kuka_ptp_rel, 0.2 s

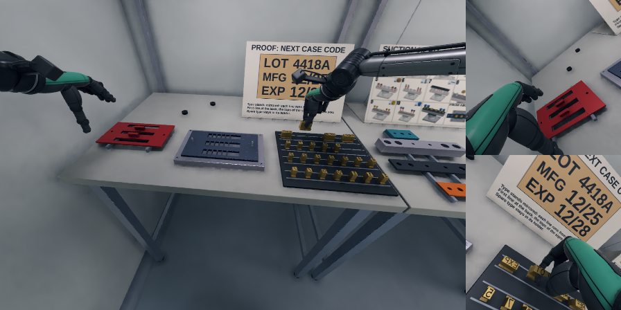R joints -43 138 43 84 89 -46 52, 670 -281 75, 0 0 -100, 99 -15 0, 1, tips 15 36 124, 16 60 125, 6 44 66, -10 41 58, -21 40 53. L joints 85 73 -57 103 71 -60 22, 612 331 151, 24 -4 -97, -96 15 -24, 96, tips 15 12 123, 21 -106 124, 4 -106 125, -13 -107 122, -28 -104 102. Torso joints 180. Base. Camera 180 -5 373, 74 -4 -67, -5 -100 1

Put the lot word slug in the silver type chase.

R: PTP_REL {A1 -2.27, A2 2.37, A3 5.73, A4 1.11, A5 -3.46, A6 -4.38, A7 5.18}
R: GRIP(0.0)
R: SET_middle({middle_x 0.1, middle_y 0.1, middle_z -2.4})
R: SET_ring({ring_x -0.9, ring_y 0.7, ring_z -1.4})
R: SET_little({little_x -0.3, little_y 0.8, little_z -1.8})
L: PTP_REL {A1 0.26, A2 -0.01, A3 0.14, A4 0.14, A5 0.02, A6 -0.32, A7 0.08}
SET_torso({t1 -1.4})
